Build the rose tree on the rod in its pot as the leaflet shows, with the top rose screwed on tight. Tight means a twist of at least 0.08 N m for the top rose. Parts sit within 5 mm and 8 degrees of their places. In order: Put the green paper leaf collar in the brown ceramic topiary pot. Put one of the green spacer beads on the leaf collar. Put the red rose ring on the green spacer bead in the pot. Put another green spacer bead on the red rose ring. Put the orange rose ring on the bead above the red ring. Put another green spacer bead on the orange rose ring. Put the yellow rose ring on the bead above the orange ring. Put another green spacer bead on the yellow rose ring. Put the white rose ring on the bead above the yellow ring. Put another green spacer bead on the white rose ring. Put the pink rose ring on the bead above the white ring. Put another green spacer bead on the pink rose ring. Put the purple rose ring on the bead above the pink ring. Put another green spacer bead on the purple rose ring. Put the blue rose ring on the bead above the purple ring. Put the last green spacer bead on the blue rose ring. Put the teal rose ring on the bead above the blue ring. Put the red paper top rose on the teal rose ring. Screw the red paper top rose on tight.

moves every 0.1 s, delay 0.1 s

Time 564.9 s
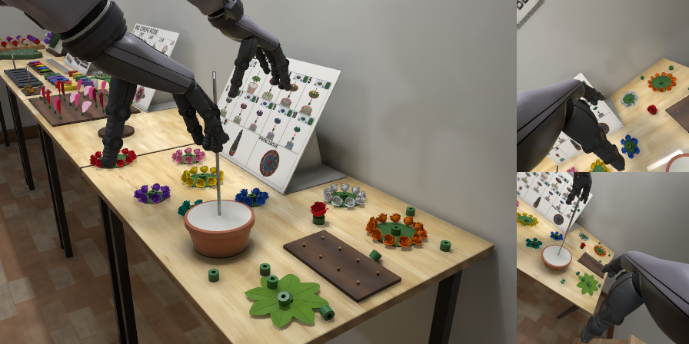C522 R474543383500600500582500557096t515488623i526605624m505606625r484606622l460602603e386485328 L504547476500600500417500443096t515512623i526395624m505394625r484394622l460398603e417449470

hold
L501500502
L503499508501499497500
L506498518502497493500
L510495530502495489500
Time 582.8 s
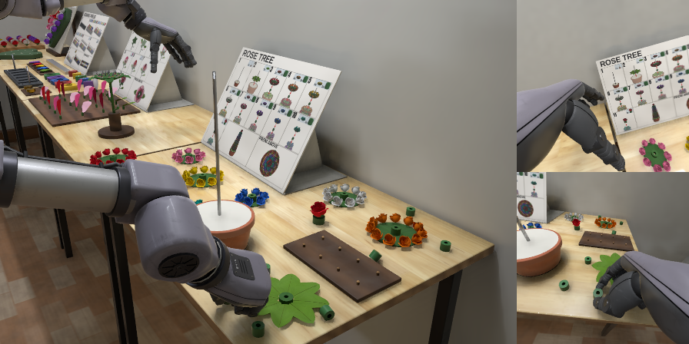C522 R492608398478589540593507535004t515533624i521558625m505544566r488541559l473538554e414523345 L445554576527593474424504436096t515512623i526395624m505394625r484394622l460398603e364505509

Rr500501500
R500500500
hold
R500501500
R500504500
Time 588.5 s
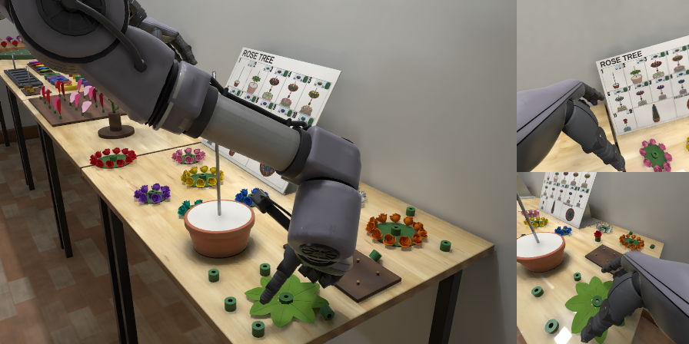C522 R515602400461589525563506578071t515488623i526605625m505544574r489540566l473538560e457509363 L445554576527593474424504436096t515512623i526395624m505394625r484394622l460398603e364505509

R497502499501515500500
R499502500501516499500
R499502499501516499500
R499502499501516500500
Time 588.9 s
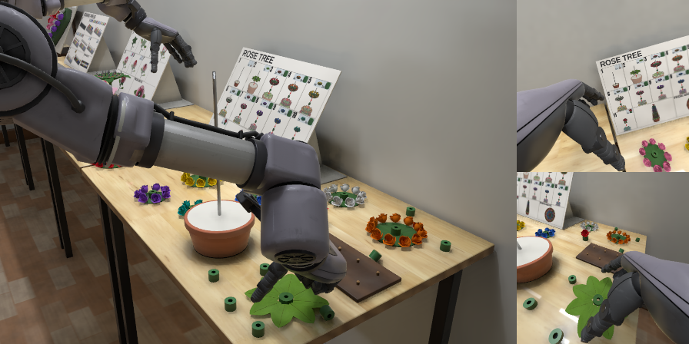C522 R514602400468589534579505561071t515488623i526605625m505544574r489540566l473538560e444516355 L445554576527593474424504436096t515512623i526395624m505394625r484394622l460398603e364505509

R500502499500516500500
R500502500500516499500
R499503499500516499500
R498504499501516499500
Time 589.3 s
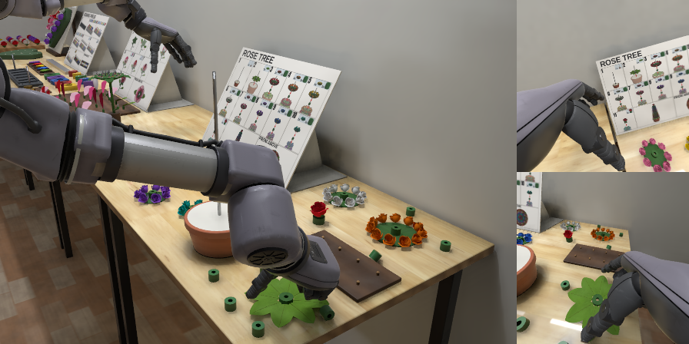C522 R514603400478589541592505540071t515488623i526605625m505544574r489540566l473538560e435520352 L445554576527593474424504436096t515512623i526395624m505394625r484394622l460398603e364505509

R498505500501516499500
R499506500500516500500
R498509500500514500500
R498510500500512499500
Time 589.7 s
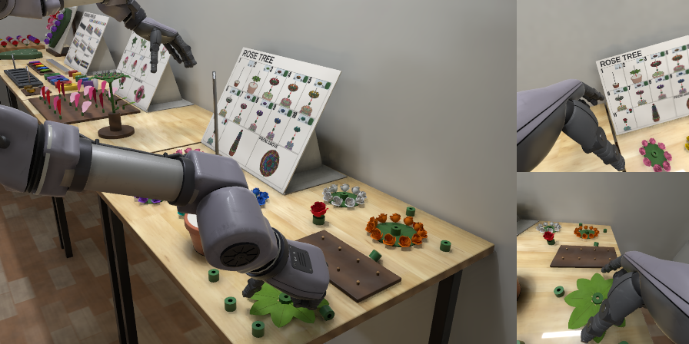C522 R514607400489588546599504516071t515488623i526605625m505544574r489540566l473538560e428522354 L445554576527593474424504436096t515512623i526395624m505394625r484394622l460398603e364505509

R498506500500507499500
hold
hold
R501504499
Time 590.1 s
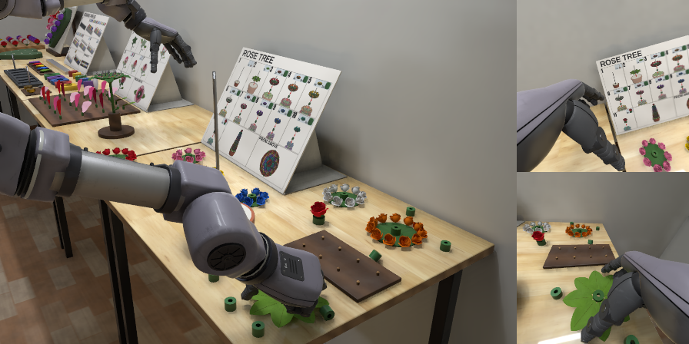C522 R514607400492588546599504511071t515488623i526605625m505544574r489540566l473538560e426523356 L445554576527593474424504436096t515512623i526395624m505394625r484394622l460398603e364505509

R500507499
R501507499
R501506498
R501503498
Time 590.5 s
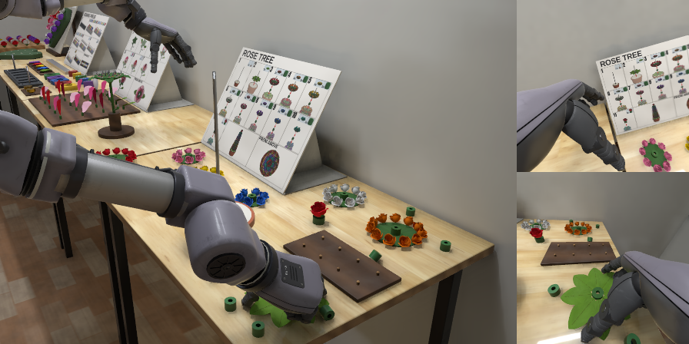C522 R514610399491588546599504512071t515488623i526605625m505544574r489540566l473538560e428523357 L445554576527593474424504436096t515512623i526395624m505394625r484394622l460398603e364505509

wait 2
Rt499502501i500498501
Rt499505501i500495501
hold
Rt499507502i499494501
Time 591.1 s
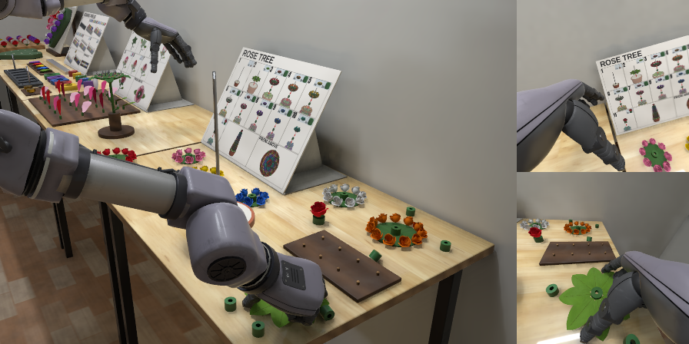C522 R515610399492588546599503511070t516489623i526603625m505544574r489540566l473538560e429523357 L445554576527593474424504436096t515512623i526395624m505394625r484394622l460398603e364505509

Rt499507501i499493500
Ri499493501
Rt499503501i500497501
Rt500504502i500494502m500500499r500500499l500500499
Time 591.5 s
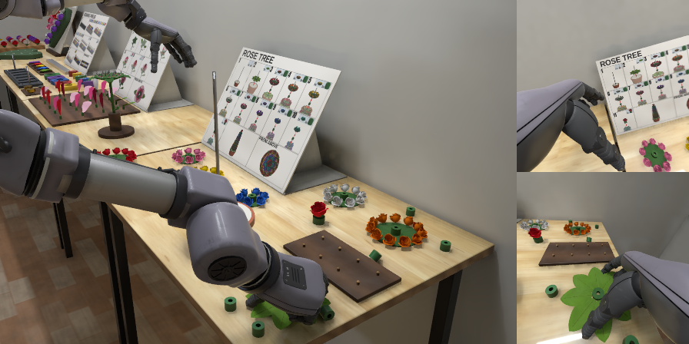C522 R515610399492588546599503511064t516493624i525600625m505544574r489540566l473538560e428523357 L445554576527593474424504436096t515512623i526395624m505394625r484394622l460398603e364505509

R498502500499500501500t499508503i499489502m500500497r500500497l500500497
hold
Rm500500497r500500497
Rt500508502m500500497r500500497l500500498
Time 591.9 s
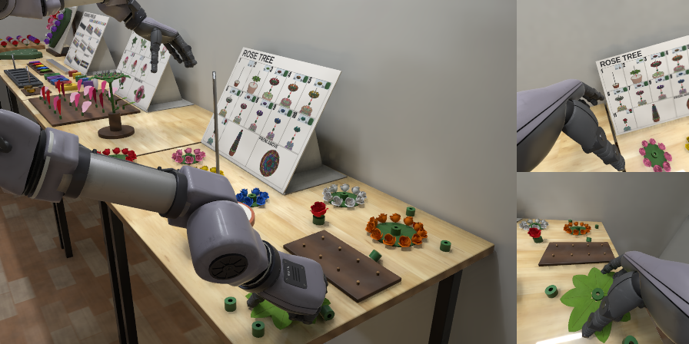C522 R515610399492589546599503511063t515493625i525598626m505544571r489540563l473538557e428523357 L445554576527593474424504436096t515512623i526395624m505394625r484394622l460398603e364505509

hold
Rm500500497r500500497l500500498
R498501501
R498499501m500500497r500501497l500501498
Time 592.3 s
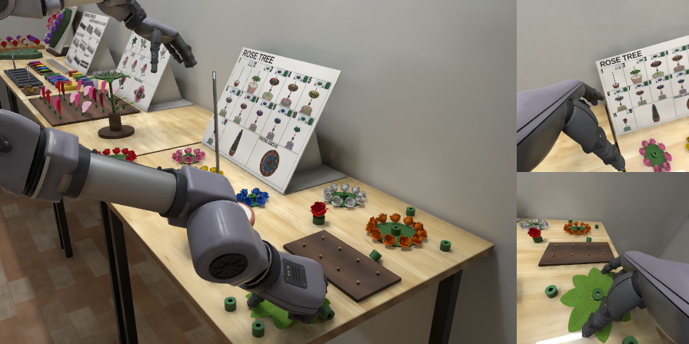C522 R515610399492589546599503511063t515493625i525598626m505544568r489540560l473538555e428523357 L445554576527593474424504436096t515512623i526395624m505394625r484394622l460398603e364505509

R499496501
R500493501t500508502m500500497r500501498l500501498
R500489500
R500486500m500501498r500501499l500501498
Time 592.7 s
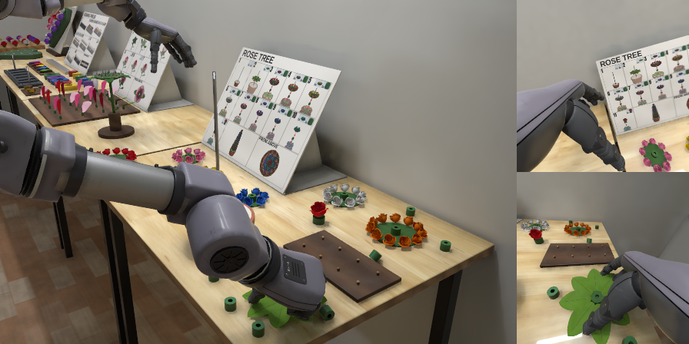C522 R515607399491589545599504511052t515500626i524590627m505544564r488541557l473539553e427523355 L445554576527593474424504436096t515512623i526395624m505394625r484394622l460398603e364505509

R500480500t500502500i500498500r500501499
R500477500m500501499r500501499l500501499
R500485499t500493498i501505499m500499511r500498510l501498508
Rt499495498i500502499
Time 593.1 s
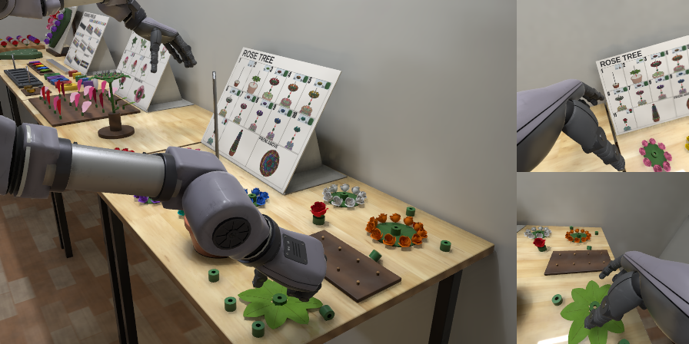C522 R515599399491589545599504511049t515502626i524588627m505545563r488542556l472540551e423523351 L445554576527593474424504436096t515512623i526395624m505394625r484394622l460398603e364505509

Ri500501499
Rt500501499
Rt500503500i500497500
Rt500504500i500496500
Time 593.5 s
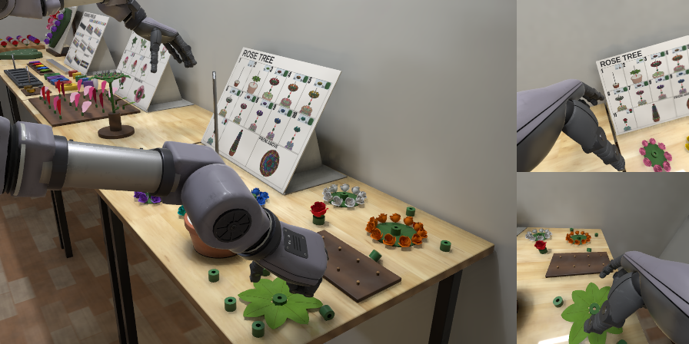C522 R515599399491589546599504511052t515499625i524589626m505544574r489540566l473538559e423523351 L445554576527593474424504436096t515512623i526395624m505394625r484394622l460398603e364505509

Rt500504500
Rt500504500i500497500
Rt500504500i500496500
Rt500504500
Ri500496500
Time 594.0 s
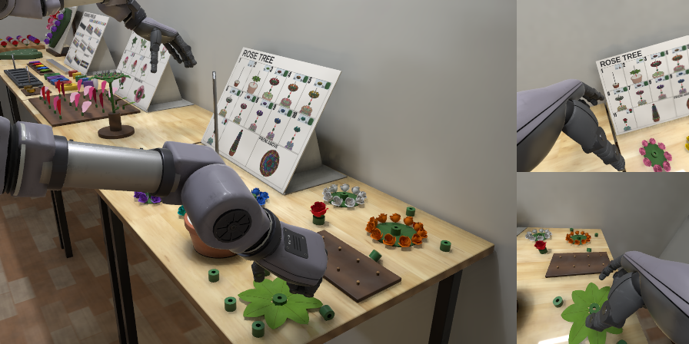C522 R515599399491589546599504511042t515506625i524582626m505544574r489540566l473538559e423523351 L445554576527593474424504436096t515512623i526395624m505394625r484394622l460398603e364505509

Rt500503500i500496500
Rt500503500i500495500
Ri500495500
Rt500503500i500495500
Rt500503500i500494500
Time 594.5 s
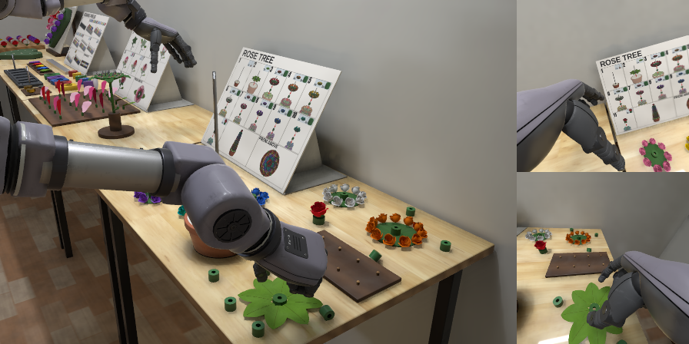C522 R515599399491589546599504511036t515509625i523576626m505544574r489540566l473538559e423523351 L445554576527593474424504436096t515512623i526395624m505394625r484394622l460398603e364505509

Rt500503500i500494500
Rt500503500i500494500
Rt500504500i500494500
Rt500504500i500494500
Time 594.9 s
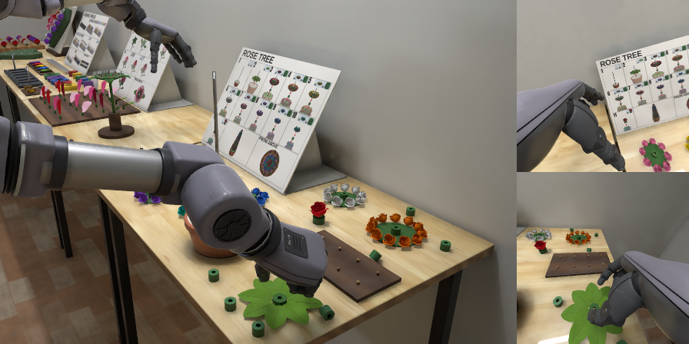C522 R515599399491589546599504511030t515512625i523570626m505544574r489540566l473538559e423523351 L445554576527593474424504436096t515512623i526395624m505394625r484394622l460398603e364505509

Rt500505500i500494500
Rt500505500i500493500
Rt500505500i500493500
Rt500506500i500493500
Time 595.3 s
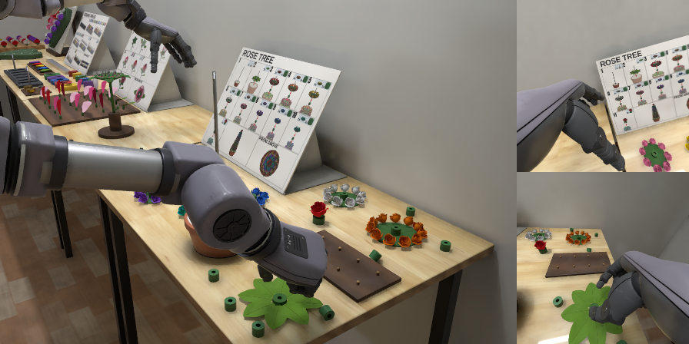C522 R515599399491589546599504511020t515518625i522562626m505544574r489540566l473538559e423523351 L445554576527593474424504436096t515512623i526395624m505394625r484394622l460398603e364505509

Rt500506500i500493500
Rt499506500i499493500
Rt499506500i499493499
Rt500506500
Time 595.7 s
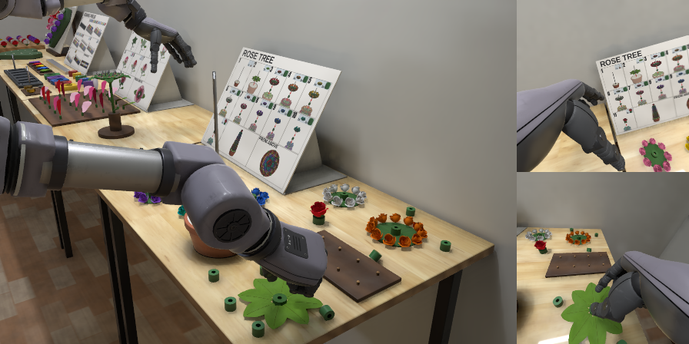C522 R515599399491589546599504511009t515525625i521554627m505544574r489540566l473538559e423523351 L445554576527593474424504436096t515512623i526395624m505394625r484394622l460398603e364505509

Rt500504500i500499500
Rt500494501i501514503
Rt500478502i503531504
Rt500469500i504542500
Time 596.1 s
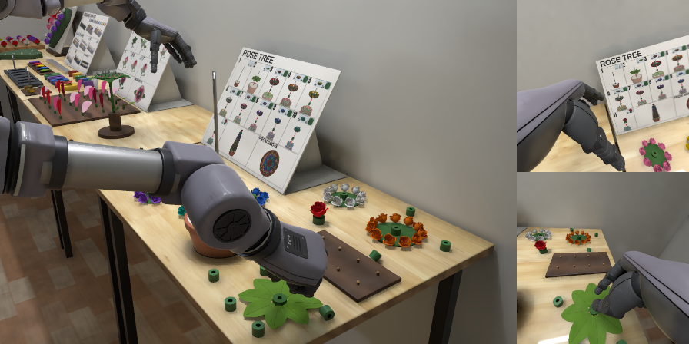C522 R515599399491589546599504511011t515525625i521558628m505544574r489540566l473538559e423523351 L445554576527593474424504436096t515512623i526395624m505394625r484394622l460398603e364505509

Rt501468497i504538496
Ri503525495
Rt500488497
Rt500495499
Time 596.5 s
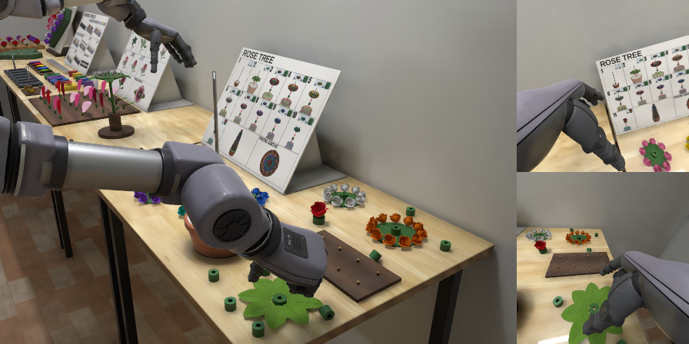C522 R515599399491589546599504511069t515490623i526604625m505544574r489540566l473538559e423523351 L445554576527593474424504436096t515512623i526395624m505394625r484394622l460398603e364505509

hold
hold
R499500501497495498500t500508501i499493501
R498501501494489496500t500512501i499490501
